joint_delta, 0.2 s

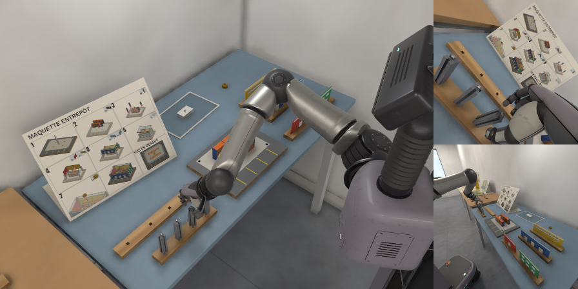R joints 111 37 51 112 -121 -72 115, 510 -122 839, 0 0 -100, 85 -52 0, 29, tips 13 11 105, 13 67 105, 5 37 62, -9 34 56. Torso joints 714. Base. Camera 310 604 1809, 12 -71 -69, -99 -16 -1

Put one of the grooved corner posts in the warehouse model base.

R483494493492483509513496t500503500i500498500m500500500r500500500 B500500500
